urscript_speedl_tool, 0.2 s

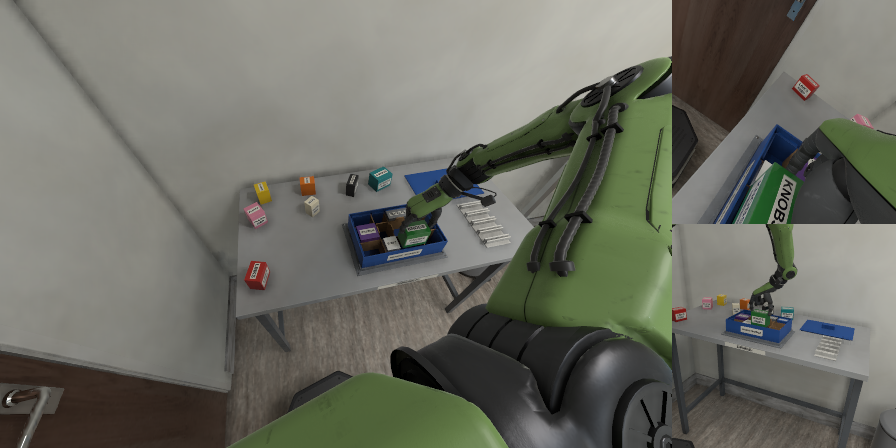R 233 560 422, 0 100 0, -98 0 -21, 47, tips 15 4 124, 15 89 125, 7 44 66, -10 42 59. Base. Head -25 52. Camera 693, 0 79 61, 100 0 0

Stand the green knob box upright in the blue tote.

speedl(in_tool([-0.001, -0.001, 0.022, 0.00, 0.00, 0.00]), a=5)
rq_move(170)
set_thumb([0.000, 0.000, 0.000])
set_index([0.000, 0.000, 0.000])
set_middle([0.000, 0.000, 0.000])
set_ring([0.000, 0.000, 0.000])
set_base([0.000, 0.000, 0.00])
set_head([0.00, 0.00])
